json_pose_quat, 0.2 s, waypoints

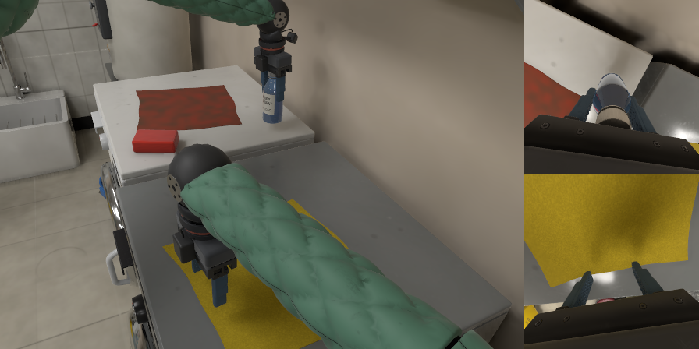R 526 222 45, 0 0 -100, 11 -99 0, 70. L 892 726 108, 7 0 -100, 17 -99 1, 57. Camera 409 -194 560, 36 73 -58, 90 -43 3
{"right": {"position": [0.526, 0.222, 0.045], "rotation": [0.001, -0.998, -0.055, 0.002], "gripper": 0.070}, "left": {"position": [0.892, 0.726, 0.108], "rotation": [0.001, 0.996, 0.084, 0.035], "gripper": 0.057}}

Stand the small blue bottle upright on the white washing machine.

{"right": {"position": [0.526, 0.221, 0.045]}, "left": {"position": [0.891, 0.728, 0.102], "rotation": [-0.004, 0.996, 0.088, 0.035], "gripper": 0.047}}
